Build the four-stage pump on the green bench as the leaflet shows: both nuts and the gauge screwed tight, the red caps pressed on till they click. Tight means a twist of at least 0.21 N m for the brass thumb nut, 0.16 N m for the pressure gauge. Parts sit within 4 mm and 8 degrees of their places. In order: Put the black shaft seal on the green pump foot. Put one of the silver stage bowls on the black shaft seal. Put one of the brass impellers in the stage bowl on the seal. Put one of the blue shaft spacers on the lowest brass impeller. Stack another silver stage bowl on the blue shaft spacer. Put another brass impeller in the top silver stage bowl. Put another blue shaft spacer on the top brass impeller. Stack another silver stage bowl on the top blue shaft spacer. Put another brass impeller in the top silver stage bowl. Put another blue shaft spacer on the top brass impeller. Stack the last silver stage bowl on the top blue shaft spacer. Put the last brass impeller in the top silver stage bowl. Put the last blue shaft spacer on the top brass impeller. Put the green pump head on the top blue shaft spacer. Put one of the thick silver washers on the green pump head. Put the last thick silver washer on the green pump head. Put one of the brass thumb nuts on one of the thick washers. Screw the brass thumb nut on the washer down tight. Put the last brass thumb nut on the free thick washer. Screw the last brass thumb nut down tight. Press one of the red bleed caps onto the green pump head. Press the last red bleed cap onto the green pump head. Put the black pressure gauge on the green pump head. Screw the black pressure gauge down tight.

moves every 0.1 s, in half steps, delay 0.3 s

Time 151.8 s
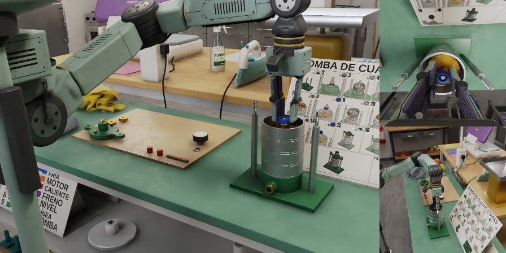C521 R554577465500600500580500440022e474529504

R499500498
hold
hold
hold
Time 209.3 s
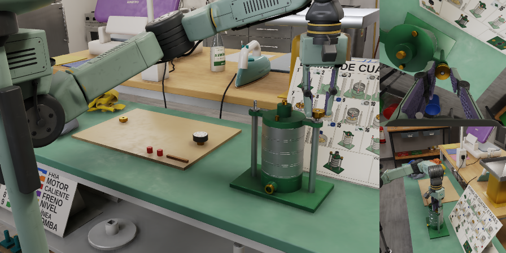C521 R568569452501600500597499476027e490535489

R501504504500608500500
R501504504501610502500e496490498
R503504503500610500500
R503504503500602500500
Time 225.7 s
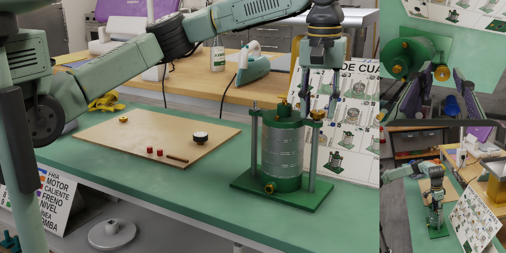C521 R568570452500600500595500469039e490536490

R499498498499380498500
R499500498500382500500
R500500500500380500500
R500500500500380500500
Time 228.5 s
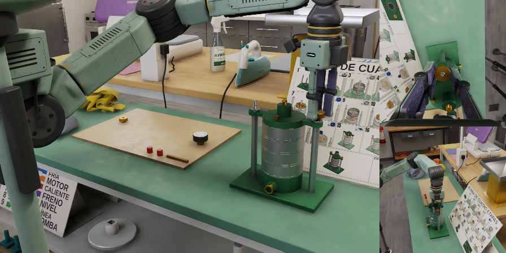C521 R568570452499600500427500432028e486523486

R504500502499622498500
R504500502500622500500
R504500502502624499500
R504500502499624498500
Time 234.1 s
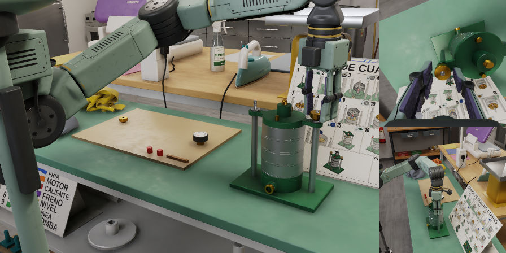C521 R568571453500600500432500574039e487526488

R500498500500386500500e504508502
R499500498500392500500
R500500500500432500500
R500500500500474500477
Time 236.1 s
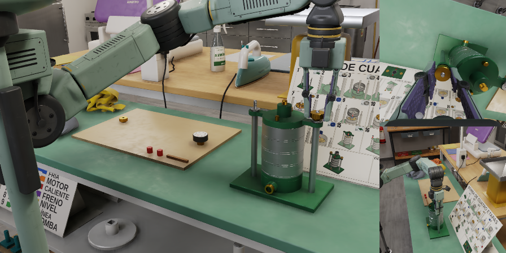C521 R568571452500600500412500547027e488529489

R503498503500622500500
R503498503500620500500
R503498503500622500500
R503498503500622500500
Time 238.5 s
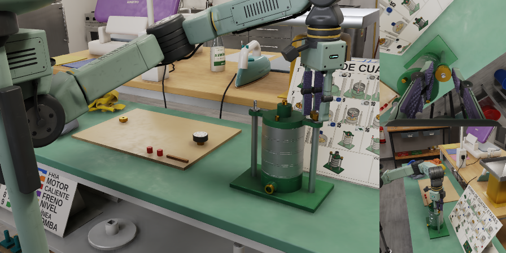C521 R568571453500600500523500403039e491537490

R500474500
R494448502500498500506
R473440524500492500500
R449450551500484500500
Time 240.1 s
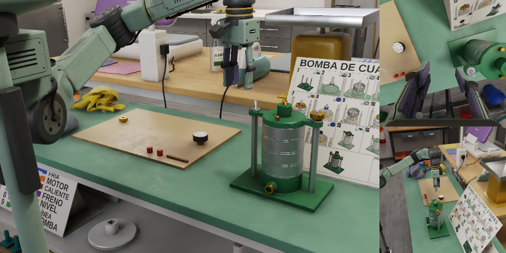C521 R531563490501600500561499421048e451533520

R427528575498474501500
R429528576498476501500
R429530576500476500500
R426532576501474502500
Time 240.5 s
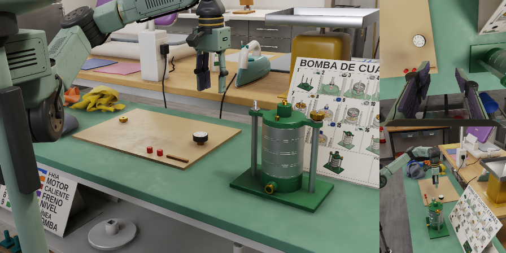C521 R513570508501600500577500436048e430533526

R426530576501474502500e421514498
R427528575500476500500e419492486
R426530579500474500500e423488482
R428530579501474502500
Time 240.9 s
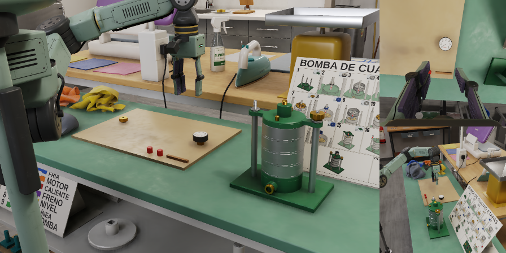C521 R498577524501600500587500451048e412539528

R430532581501476502500
R430532581500476500500
R427528580500474500500
R426526576500474500500
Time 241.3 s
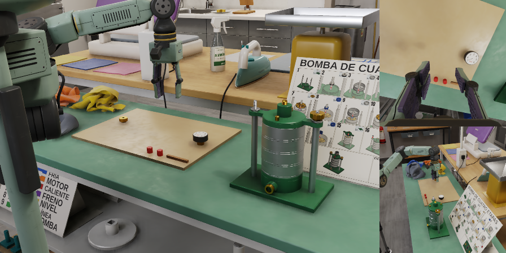C521 R482583541500600500595500468048e396538525

R427526572501476502500
R429526573501476502500
R430526575501474502500
R427526578500474500500
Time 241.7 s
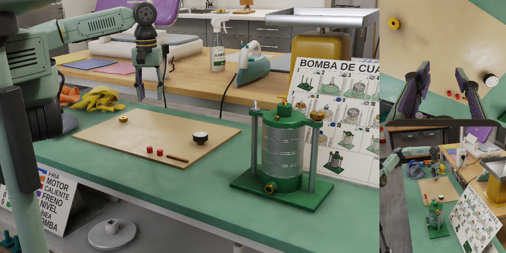C521 R466590557501600500599499487048e385543522

R424526577500474500500
R423530573501476502500
R440536556503482500500
R464542537503488500500
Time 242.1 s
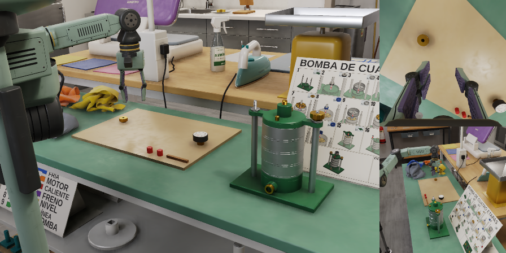C521 R451595574501600499600500505048e379547520

R483546520501494502500
R495544507
R500528500
hold
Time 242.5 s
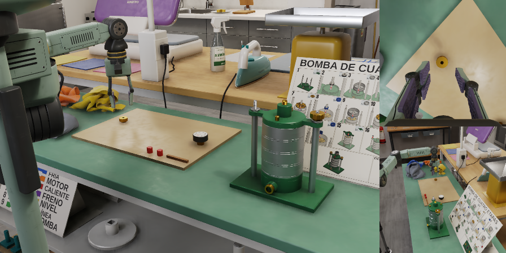C521 R439603584500600500598500518048e377551520

hold
R500500500
R500504500
R503518497
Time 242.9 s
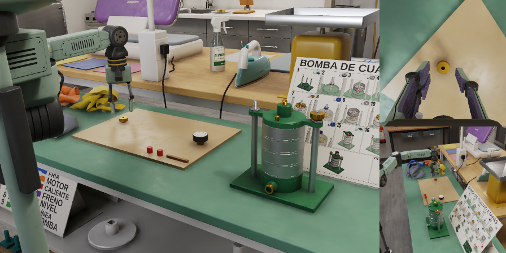C521 R439608585500600500598500518048e376554520

R503534495
R505536496
R504526499
R503514500
hold
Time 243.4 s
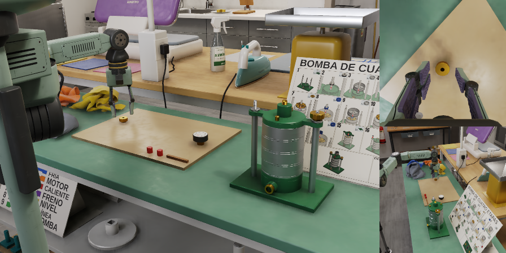C521 R439612584500600500598500518048e376556520

R500500500
R500500500500498500471
hold
hold
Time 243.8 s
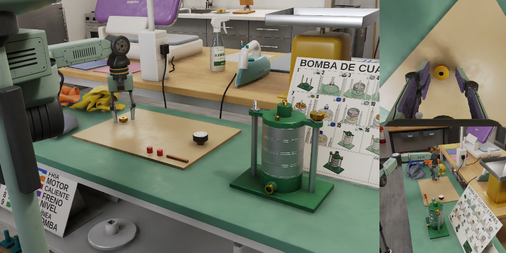C521 R440616584500600500598500518048e376557520

hold
hold
hold
hold
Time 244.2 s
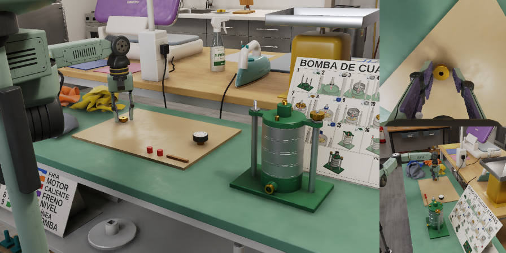C521 R440616584500600500598500519034e376557520

hold
hold
hold
R497476497
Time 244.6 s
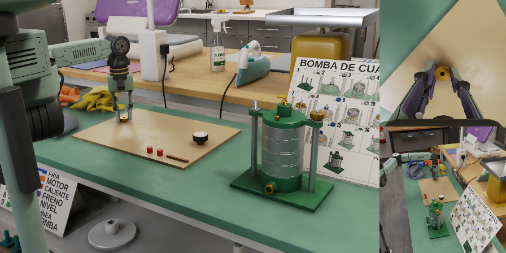C521 R440616584500600500598500519028e376557520

R496452495
R497442497
R500450500
R500472500
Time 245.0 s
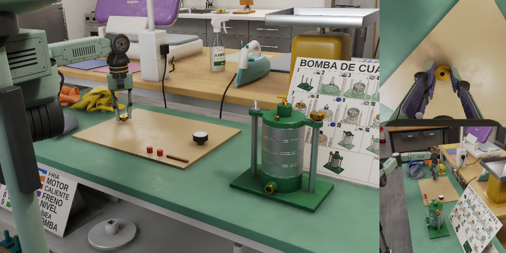C521 R440614584500600500598500519027e376557520

R500490500
hold
hold
R509476495
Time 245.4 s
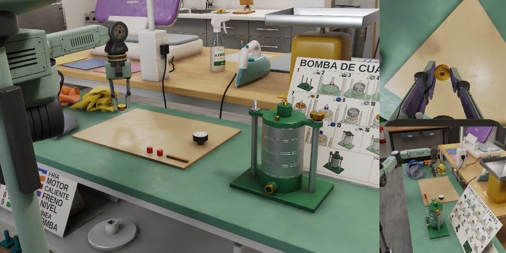C521 R439604583500600500598500519027e376552520

R521452484500494500500
R540446457500484500500
R553456433500474500500
R559462422500468500500
R560464420499468498500
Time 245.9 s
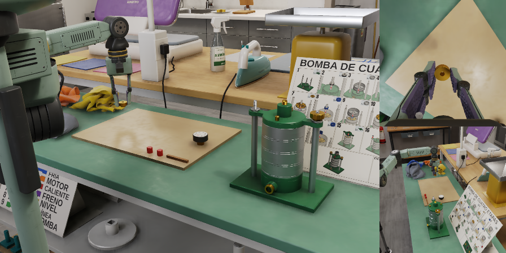C521 R441601583500600500598500519027e377549520

R566462418499468498500
R569460421497468500500
R570462419497466500500
R566466423499468498500
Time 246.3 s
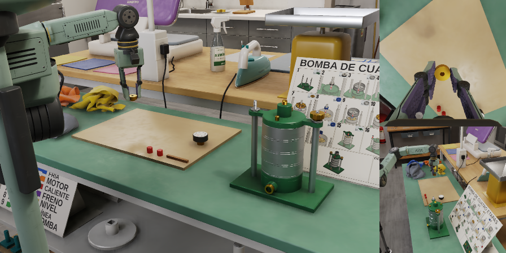C521 R454590567500600501591500541027e378542518

R569464424500468500500
R569462424500468500500
R572462421499468498500e551470506
R569462421499468498500e555484511
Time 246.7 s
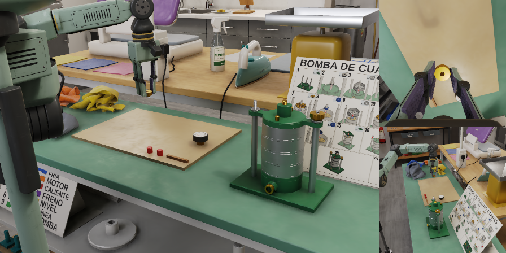C521 R468583550500600501579500561027e384535519

R565462422499468498500e555482508
R563460420500468500500e560490511
R563462423500468500500e565484507
R566464423499468498500e571486505
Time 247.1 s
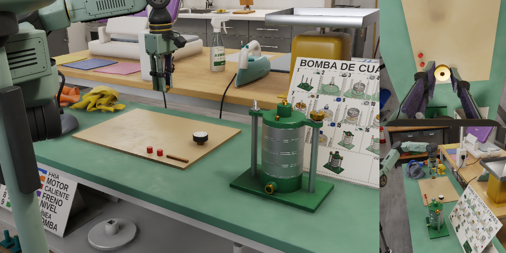C521 R481576535500600501565500576027e395528520

R566466423499468498500e574486502
R564468425499468498500e576494502
R564468425500468500500e585492497
R570470425500468500500e584482487
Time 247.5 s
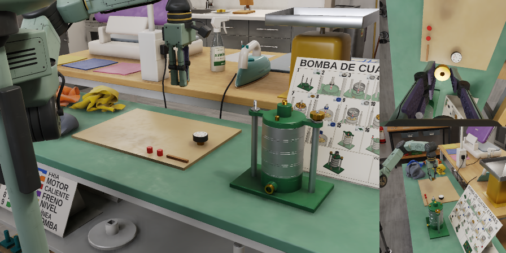C521 R497566516500600501542499591027e409524522

R570476422500468500500e589490486
R570484419499468498500e589496483
R569492418499468498500e592506480
R569496415499468498500e590500472
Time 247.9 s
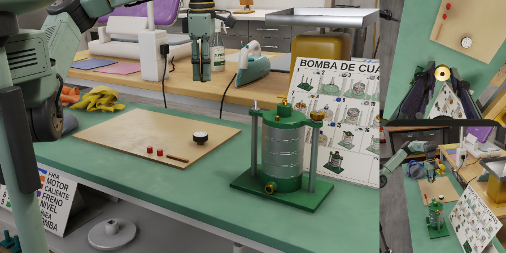C521 R511560500500600501519500598027e427522521

R565500419502470499500e580494467
R557506429502472499500e577508472
R535520456499482498500e550524490
R514534485499494498500
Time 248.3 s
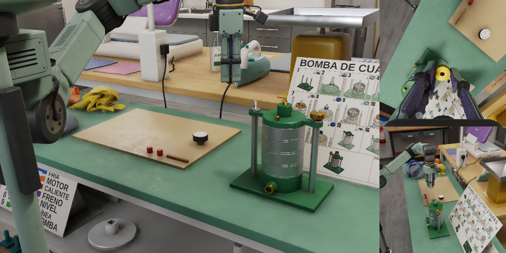C521 R526557483500600500496500600027e446521516

R500526500
hold
R500500500
hold
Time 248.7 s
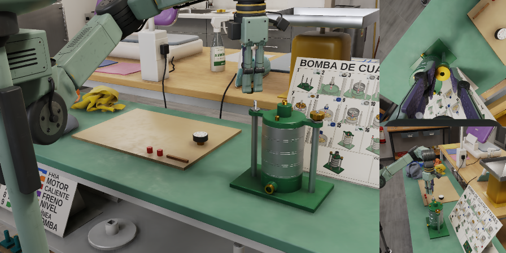C521 R535561472500600500482500598027e458524513

R501500502
R510502505
R518504508
R521504511
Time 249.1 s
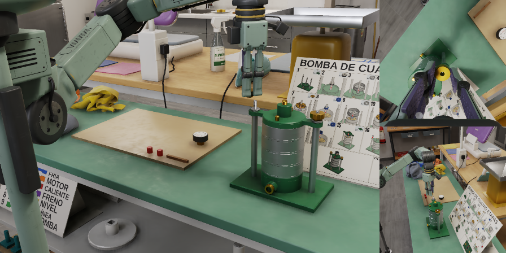C521 R535562472500600500482500598027e457525513

R518504511
R511508506
R505514503
R501518502
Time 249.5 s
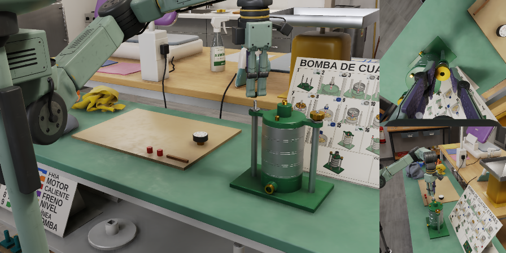C521 R538563474500600500482500598027e459525513

R498516501
R497514500
hold
hold
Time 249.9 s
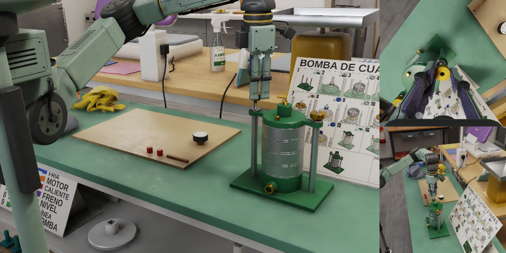C521 R539565475500600500482500598027e460527513

R497500500
R497490500
R493482498
R486478496
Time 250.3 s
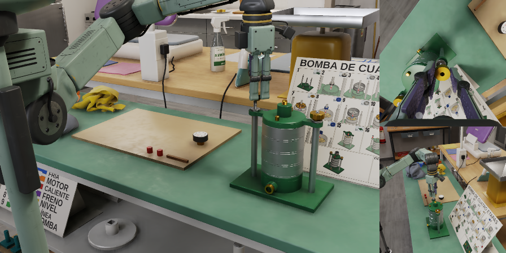C521 R539565475501600500482500598027e460527513

R482486495
R481496493
R486500493
hold
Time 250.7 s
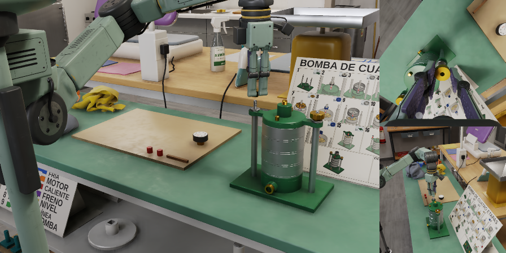C521 R538563475500600500482500598027e459525513

hold
hold
R508502503
R517504504
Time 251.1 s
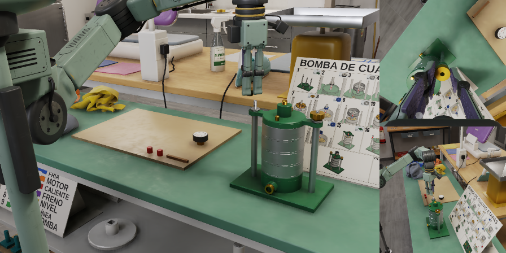C521 R535562474500600500482500598027e457525513

R518504503
R515504502
R508510503
R504516502
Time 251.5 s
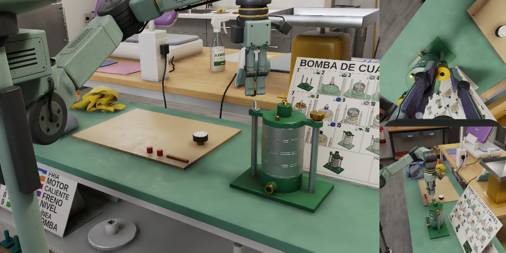C521 R537563474500600500482500598027e458525513

R500520500
R499520498
hold
R500506500
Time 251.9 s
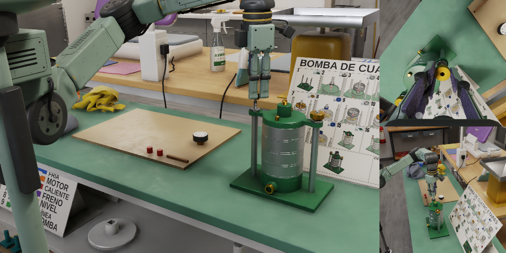C521 R539565474500600500482500598027e460526513

hold
hold
R500506500
R500512500
R500514500
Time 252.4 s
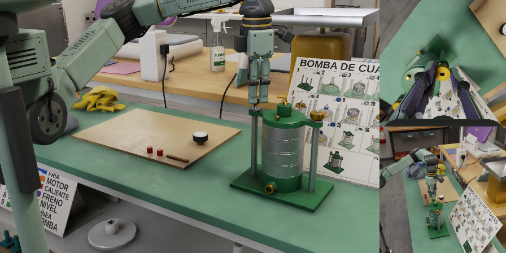C521 R538567474500600500482500598027e460527513

R500512500
hold
hold
R501508502500546500500
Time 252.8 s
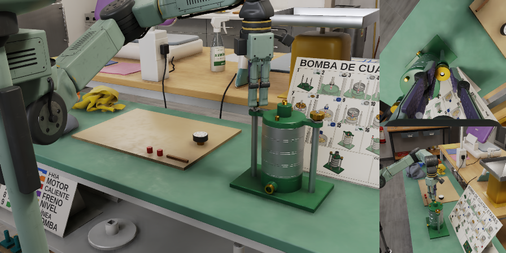C521 R538569474500600500482500598027e460528514

R501508502500590500500
R500508500500606500500
R500510500500610500500
R500508500501610502500
